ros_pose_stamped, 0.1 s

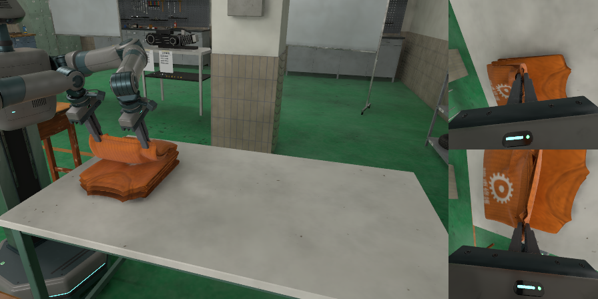R 489 33 176, -9 35 -93, 21 -91 -37, 8. L 683 79 175, -9 36 -93, 22 -90 -37, 6. Base. Camera 1438 -698 627, -44 80 -41, 87 49 1
right_pose: {position: {x: 0.4885, y: 0.0332, z: 0.1757}, orientation: {x: -0.976, y: -0.114, z: 0.026, w: 0.184}}
right_gripper: {position: 0.0080}
left_pose: {position: {x: 0.6835, y: 0.0791, z: 0.1746}, orientation: {x: -0.975, y: -0.117, z: 0.025, w: 0.185}}
left_gripper: {position: 0.0063}
base: {forward: 0.0000, left: 0.0000, turn_left: 0.000}

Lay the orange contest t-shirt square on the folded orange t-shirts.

right_pose: {position: {x: 0.4915, y: 0.0163, z: 0.1587}, orientation: {x: -0.972, y: -0.118, z: 0.027, w: 0.202}}
right_gripper: {position: 0.0046}
left_pose: {position: {x: 0.6875, y: 0.0631, z: 0.1574}, orientation: {x: -0.972, y: -0.117, z: 0.026, w: 0.203}}
left_gripper: {position: 0.0044}
